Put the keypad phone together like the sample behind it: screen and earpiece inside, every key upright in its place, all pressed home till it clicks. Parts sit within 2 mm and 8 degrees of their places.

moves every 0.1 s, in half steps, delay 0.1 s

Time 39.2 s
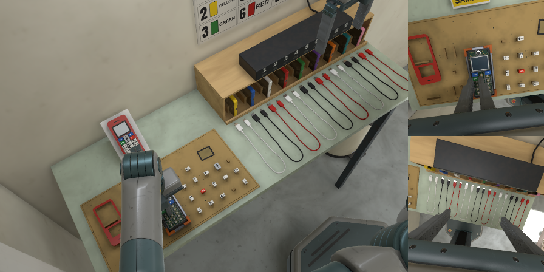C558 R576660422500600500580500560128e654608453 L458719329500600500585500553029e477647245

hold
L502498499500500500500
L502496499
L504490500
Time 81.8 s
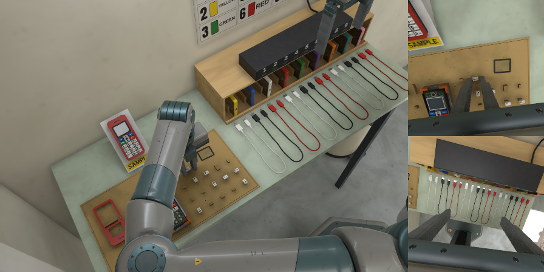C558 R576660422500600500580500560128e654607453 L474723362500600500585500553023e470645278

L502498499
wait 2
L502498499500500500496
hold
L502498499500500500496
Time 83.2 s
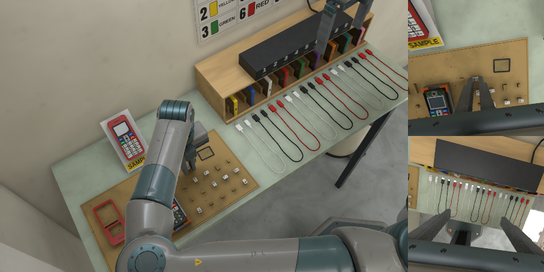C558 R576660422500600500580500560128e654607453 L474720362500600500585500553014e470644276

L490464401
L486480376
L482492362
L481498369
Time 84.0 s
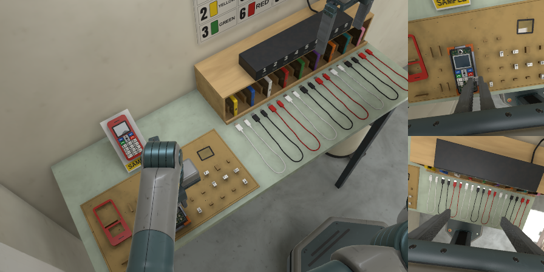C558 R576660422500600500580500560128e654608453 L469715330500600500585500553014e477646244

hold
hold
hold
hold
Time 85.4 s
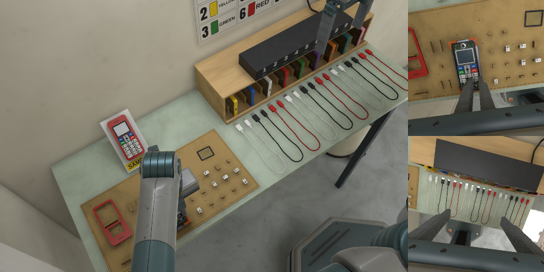C558 R576660422500600500580500560128e654608453 L468719328500600500585500553014e477647244

L503498501500500500514
L503496501500500500509
hold
hold
L504494498
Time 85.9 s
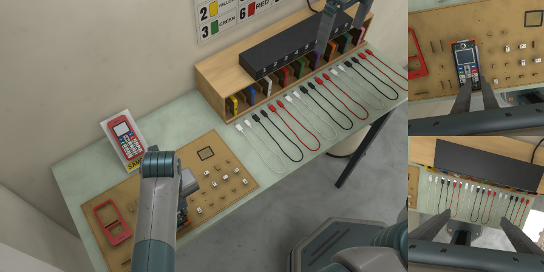C558 R576660422500600500580500560128e654608453 L468718328500600500585500553023e477647244

L504488500e500490504
L511484504
L520486513
L523494515
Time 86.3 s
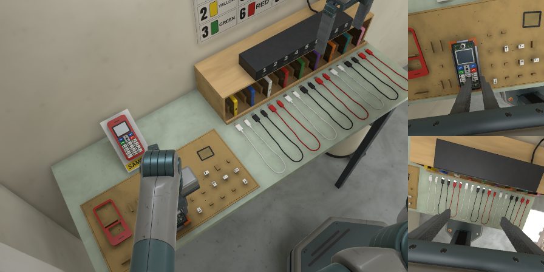C558 R576660422500600500580500560128e654608453 L469717329500600500585500553023e477646244

L517506512
L510514506
L505518502
L503514501
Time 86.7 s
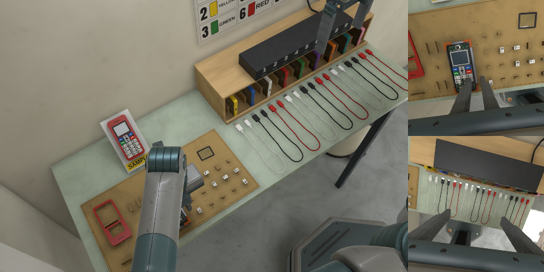C558 R576660422500600500580500560128e654608453 L471718330500600500585500553023e476646246

hold
L504506500500500500500
L504496500
L505486506499506498500
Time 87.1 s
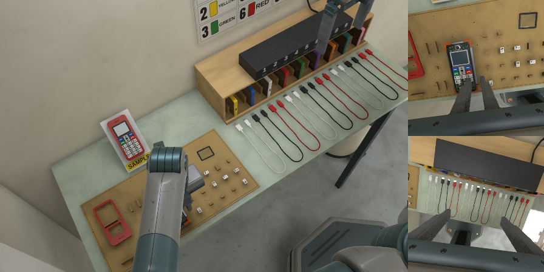C558 R577660422500600500580500560128e654608453 L471718331499600500585501553023e476646246

L508478512501518497500
L510474522502536499500
L512482530500556500500
L515490540500574500500
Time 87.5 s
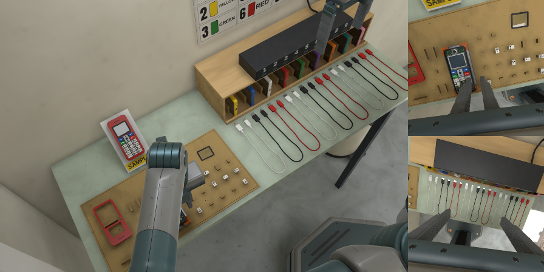C558 R576660422500600500580500560128e654608453 L472715333500600500592500539023e476645248

L516496548500590500500
L520498555500602500500e483490557
L521498557500608500500e483488562
L523498558500610500500e485486565
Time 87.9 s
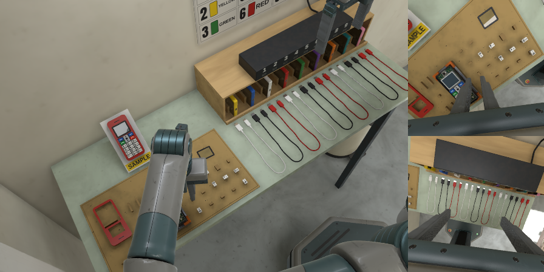C558 R576660422500600500580500560128e654607453 L474715341500600500599500489023e473644256

L522496558500610500500
L520498555500606500500
L518498551500598500500
L516508543500584500500
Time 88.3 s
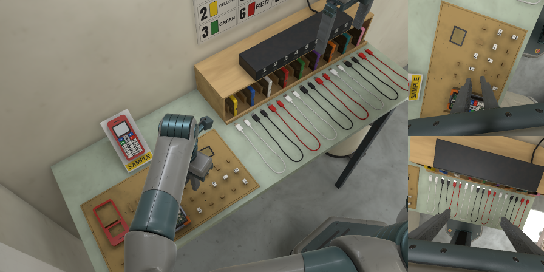C558 R576660422500600500580500560128e654608453 L477715350500600500577500436023e471643265

L512524534500566500500
L509536522500546500500
L506538513
L504530505
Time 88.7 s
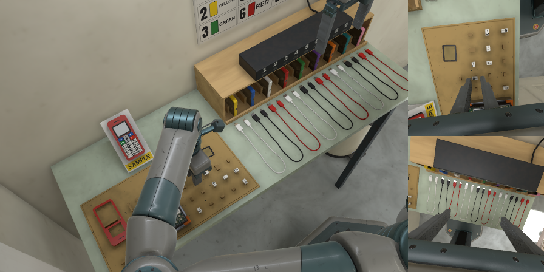C558 R576660422500600500580500560128e654608453 L479720354500600499554499416023e470644270

L503520501
L502510499
L504504498
hold
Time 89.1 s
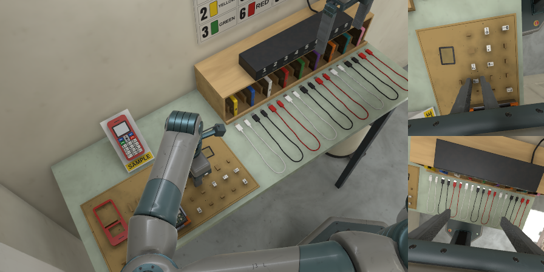C558 R576660422500600500580500560128e654608453 L479723355500600500553500415023e470646271

hold
hold
L502498499500500500496
hold
L503498501500500500496
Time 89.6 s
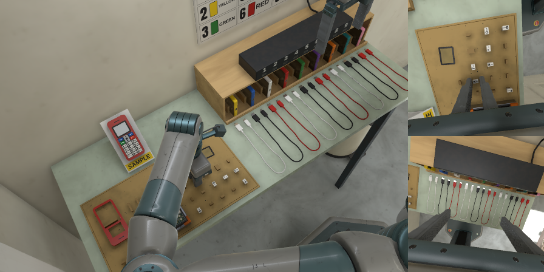C558 R576660422500600500580500560128e654608453 L479723355500600500553500415019e470646270

hold
L503498501500500500496
hold
L502496499
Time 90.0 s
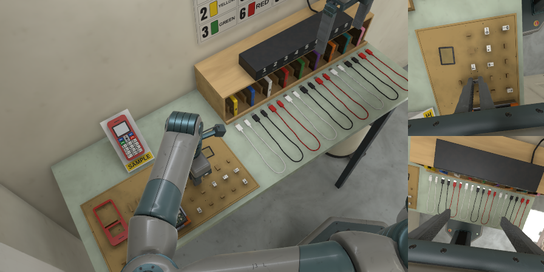C558 R576660422500600500580500560128e654608453 L479723355500600500553500415013e470646271

L504486498
L503474496501498502500
L501458493501488502500
L495450485501474502500
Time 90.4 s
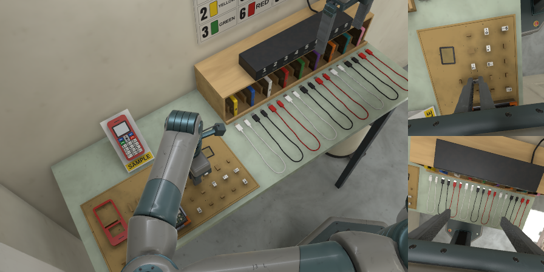C558 R576660422500600500580500560128e654608453 L479720354500600500554500416014e470645270

L488458475500454500500e504484476
L480474463500436500500e506488466
L476488450500418500500
L472492442500404500500
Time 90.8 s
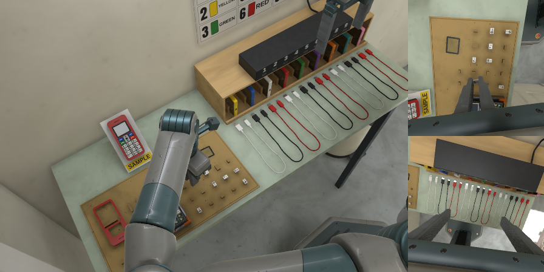C558 R576660422500600500580500560128e654607453 L476715349500600500577500436014e471643264

L469494437500396500500
L468496433500390500500
L465496433500390500500
L467496432498392501500
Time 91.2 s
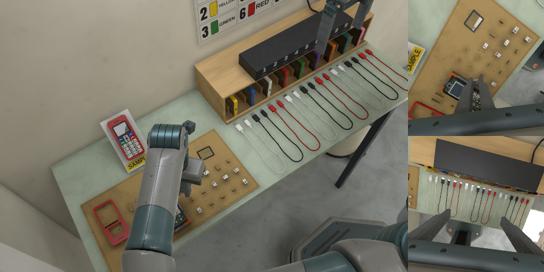C558 R576660422500600500580500560128e654608453 L470715340500600500599500488014e474644254

L469496437498400501500
L475498443499408503500
L478502455501426502500
L483506466501442502500e511502472
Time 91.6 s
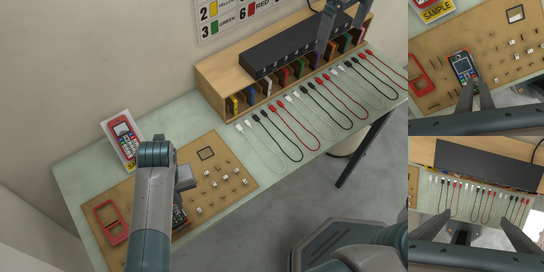C558 R576660422500600500580500560128e654608453 L465715330500600500592500539014e476646246

L490506478500464500500e506500484
L497506488e503494496
Le499496503
hold
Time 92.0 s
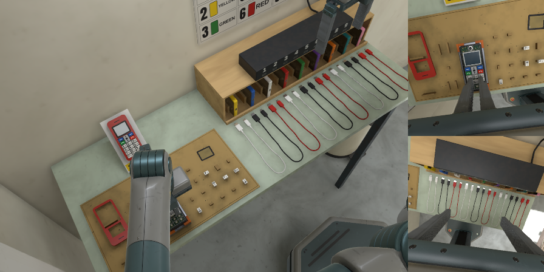C558 R576660422500600500580500560128e654608453 L464716328500600500585500553014e477646243

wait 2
L504500498
L504504498
L504506498
L504508498
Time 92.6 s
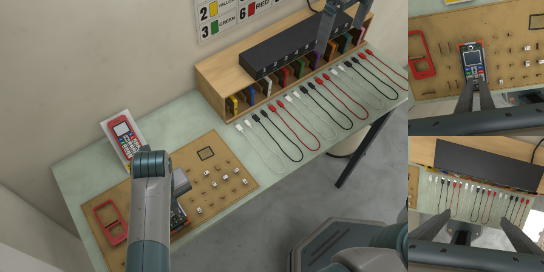C558 R576660422500600500580500560128e654608453 L464717328500600500585500553014e477646243

hold
hold
L503498501
hold
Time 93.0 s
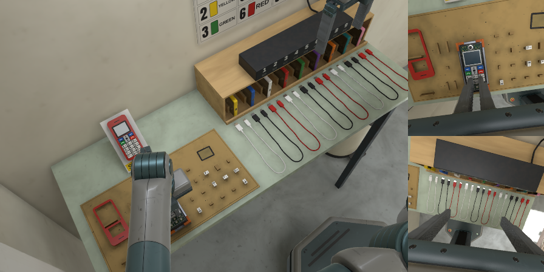C558 R576660422500600500580500560128e654608453 L464718327500600500585500553014e477646243

hold
L503498501500500500514
L502498499500500500509
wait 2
L503494501
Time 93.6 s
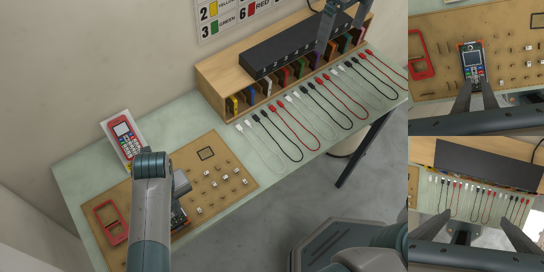C558 R576660422500600500580500560128e654608453 L464718327500600500585500553023e477646243

L504490500
L512488506
L521488512
L525496515
L519506511
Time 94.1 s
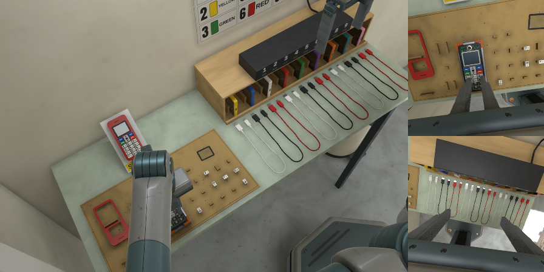C558 R576660422500600500580500560128e654608453 L465717329500600500585500553023e477646244

L511514504
L504516500
L503514501
hold
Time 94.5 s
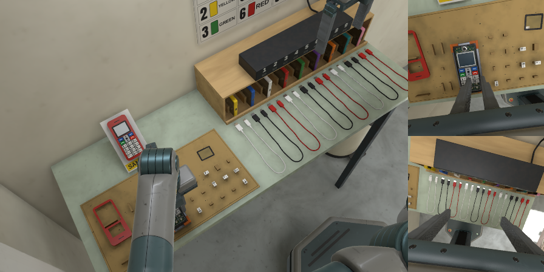C558 R577660422500600500580500560128e654608453 L467718330500600500585501553023e477646245

L503506501
L502494499
L510486511
L525478528
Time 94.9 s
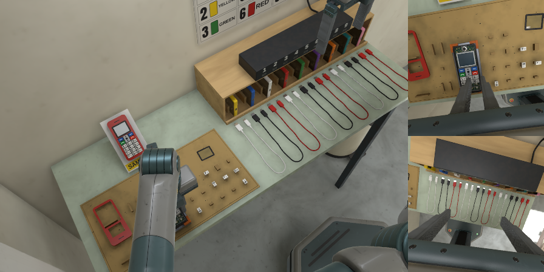C558 R576660422500600500580500560128e654608453 L467718330500600499585501553023e477646245

L545476556
L567480583
L579490604
L586498614e472482625
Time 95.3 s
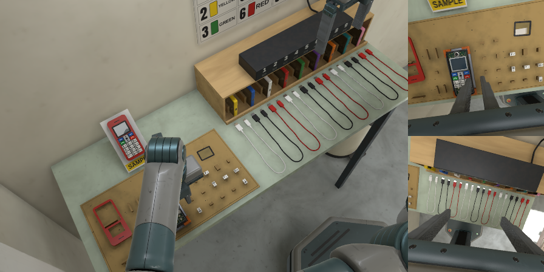C558 R577660422500600500580500560128e654608453 L473715339500600500585500553023e473644256

L582510609e477484622
L570524595
L553534568
L532534538
